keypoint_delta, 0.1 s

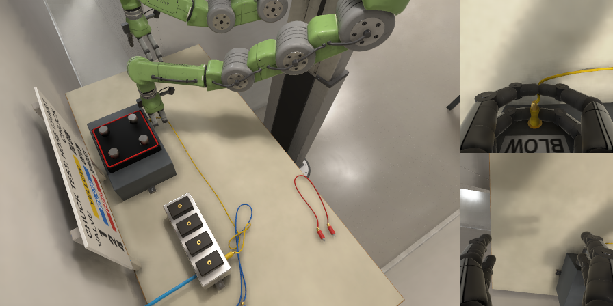R -310 708 861, 0 100 0, 65 0 -76, 126, tips 18 -74 147, 18 74 147, -18 74 147, -18 -74 147. L -268 860 654, 0 100 0, 47 0 -89, 0, tips 19 9 131, 18 -4 131, -18 -13 130, -18 10 128. Base. Camera 895, 1 86 51, 100 -1 0

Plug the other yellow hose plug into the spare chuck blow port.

R499500499 L495499495500499500499499500t500485490i500522483m500521487r500482489 B500500500
